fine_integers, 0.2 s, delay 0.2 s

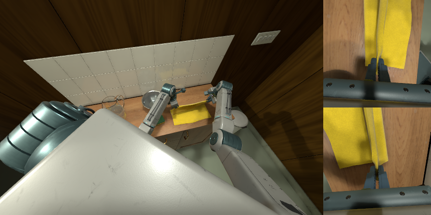R 757 -5 914, 19 18 -96, 69 67 27, 6. L 571 191 912, 22 -23 -95, -72 -69 0, 5. Camera 116 38 1594, 48 29 -83, 52 -85 0
75704,-548,91359,11799,27703,3760,569,57118,19071,91178,27437,-11707,4421,467

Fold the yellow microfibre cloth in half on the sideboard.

79362,3375,93799,11430,26841,5769,468,60871,23147,93393,27253,-11628,4866,447
